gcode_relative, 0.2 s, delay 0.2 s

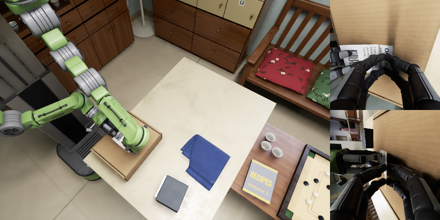R 463 108 109, 86 5 -50, -49 -9 -86, 0, tips 18 -2 145, 18 10 145, -18 7 146, -18 -5 146. L 548 105 90, -34 -1 -94, 94 2 -34, 0, tips 18 5 145, 18 -5 147, -18 -6 147, -18 5 147. Base. Camera 904 -45 995, -33 40 -86, 80 61 -2

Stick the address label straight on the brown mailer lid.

T1 G91 G1 X0.1 Y0.3 Z1.5
T1 M100 (thumb) 0.0 -5.6 2.8
T1 M100 (index) 0.0 7.5 3.0
T1 M100 (middle) 0.0 10.3 5.3
T1 M100 (ring) 0.0 -10.5 5.2
